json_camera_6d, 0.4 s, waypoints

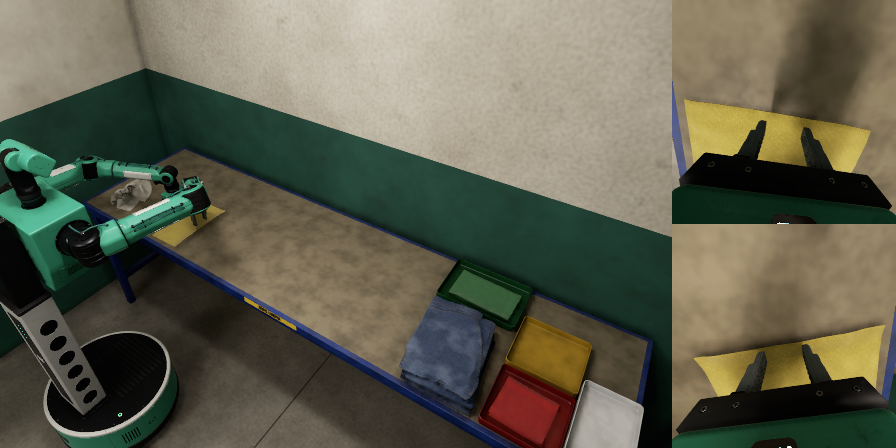R -666 -19 2272, 0 78 62, -57 51 -64, 52. L -797 -73 2341, -1 78 63, 57 -51 64, 52. Base. Camera 1470, 0 -78 -63
{"right": {"position": [-0.666, -0.019, 2.272], "rotation": [0.824, 0.356, -0.441, -0.567, 0.513, -0.645], "gripper": 0.052}, "left": {"position": [-0.797, -0.073, 2.341], "rotation": [-0.823, -0.360, 0.439, 0.568, -0.514, 0.643], "gripper": 0.052}, "base": [0.000, 0.000, 0.000]}

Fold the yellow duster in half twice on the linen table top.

{"right": {"position": [-0.675, -0.006, 2.289], "rotation": [0.824, 0.356, -0.440, -0.566, 0.522, -0.638], "gripper": 0.055}, "left": {"position": [-0.789, -0.053, 2.347], "rotation": [-0.823, -0.357, 0.442, 0.568, -0.521, 0.637], "gripper": 0.050}, "base": [0.000, 0.000, 0.000]}
